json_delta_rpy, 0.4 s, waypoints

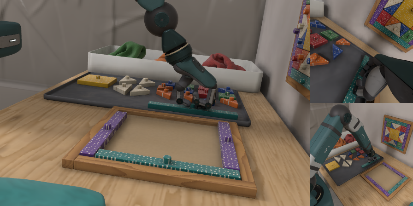R 629 95 806, -6 17 -98, 99 -11 -8, 5, tips 18 29 107, 19 53 109, 6 43 74. Base. Camera 586 -661 1033, -7 96 -28, 99 10 9

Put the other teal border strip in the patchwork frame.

{"arm": {"position": {"x": -1.4, "y": 0.1, "z": 25.1}, "grip": 0.01, "thumb": {"thumb_x": 0.0, "thumb_y": 4.6, "thumb_z": -2.1}, "index": {"index_x": -0.1, "index_y": -0.9, "index_z": -2.0}, "middle": {"middle_x": 0.0, "middle_y": 0.1, "middle_z": -4.0}}, "base": {"forward": -0.2, "left": 0.0, "turn_left": 0.0}}
